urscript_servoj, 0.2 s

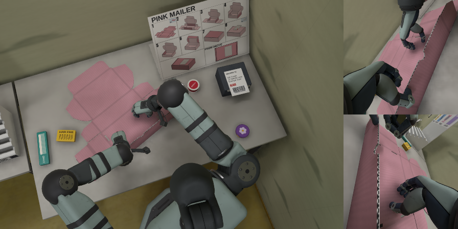R joints 117 -6 -19 105 -45 14 -44, 493 -158 815, 0 -1 -100, 71 71 -1, 31, tips 13 19 104, 17 62 105, 3 61 105, -10 63 102. L joints 113 3 54 114 49 25 -3, 437 -18 860, -5 2 -100, -94 33 5, 6, tips 16 -12 92, 17 -26 70, 5 -36 62, -8 -34 56. Torso joints 714. Base. Camera 75 55 2143, 24 -22 -95, -66 -75 0
servoj([2.0348, -0.1064, -0.3277, 1.8328, -0.7859, 0.2518, -0.7748]) # right
rq_move(158) # right
set_thumb([0.013, 0.019, 0.104]) # right
set_index([0.017, 0.062, 0.105]) # right
set_middle([0.003, 0.061, 0.105]) # right
set_ring([-0.010, 0.063, 0.102]) # right
servoj([1.9799, 0.0533, 0.9510, 1.9934, 0.8498, 0.4446, -0.0481]) # left
rq_move(236) # left
set_thumb([0.016, -0.012, 0.092]) # left
set_index([0.017, -0.026, 0.070]) # left
set_middle([0.005, -0.036, 0.062]) # left
set_ring([-0.008, -0.034, 0.056]) # left
set_torso([0.714])
set_base([0.000, 0.000, 0.0000])

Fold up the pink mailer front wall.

servoj([2.0160, -0.1129, -0.3275, 1.8232, -0.7668, 0.2431, -0.7658]) # right
rq_move(185) # right
set_thumb([0.013, 0.025, 0.103]) # right
set_index([0.017, 0.058, 0.105]) # right
set_middle([0.003, 0.060, 0.105]) # right
set_ring([-0.010, 0.062, 0.102]) # right
servoj([1.9633, 0.0628, 0.9445, 1.9507, 0.8316, 0.4363, -0.0948]) # left
rq_move(238) # left
set_thumb([0.015, -0.014, 0.092]) # left
set_index([0.017, -0.026, 0.069]) # left
set_torso([0.713])
set_base([0.000, 0.000, -0.0001])
